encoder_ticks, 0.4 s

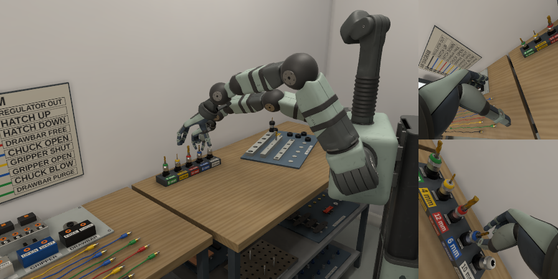R joints 107 4 -31 43 -26 -23 26, 721 -333 963, -1 0 -100, 98 -18 -1, 12, tips 13 22 105, 13 56 106, 6 37 63, -8 34 55. L joints 154 1 32 91 32 -25 0, 570 72 1155, 0 0 -100, -100 0 0, 81, tips 13 10 103, 18 -89 104, 3 -89 105, -11 -90 102. Torso joints 742. Base. Camera 144 1107 1579, 32 -88 -35, -94 -33 -3
3267,2093,1701,2541,1756,1783,2343,12,13,22,105,13,56,106,6,37,63,-8,34,55,3794,2057,2407,3086,2408,1759,2047,81,13,10,103,18,-89,104,3,-89,105,-11,-90,102,742,0,0,2048

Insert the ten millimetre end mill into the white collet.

3337,2096,1688,2584,1729,1760,2329,15,13,20,105,13,58,106,6,37,63,-8,34,56,3795,2057,2407,3086,2408,1759,2047,81,13,10,103,18,-89,104,3,-89,105,-11,-90,102,742,0,0,2048
